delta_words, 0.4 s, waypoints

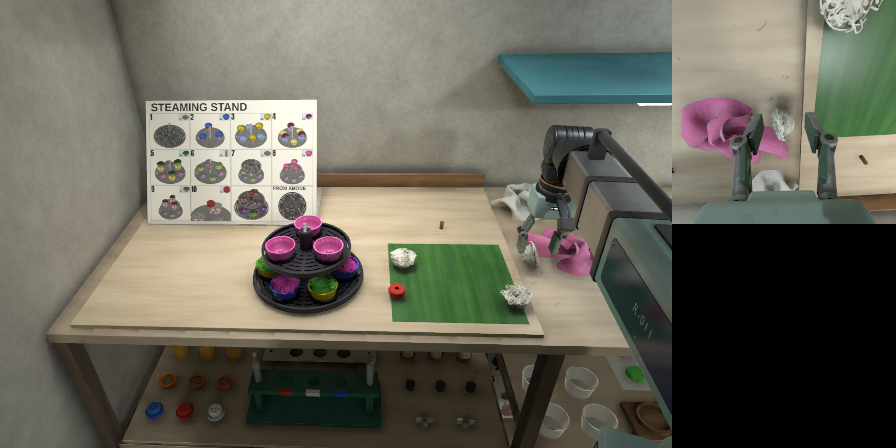R 400 590 805, -2 100 4, -100 -3 6, 53. Base. Camera 1456, -1 55 84, 100 3 0

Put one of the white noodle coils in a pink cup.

R right 2 down 12 away 29 tipnear 2 cw 5 tipright 1 B500500500
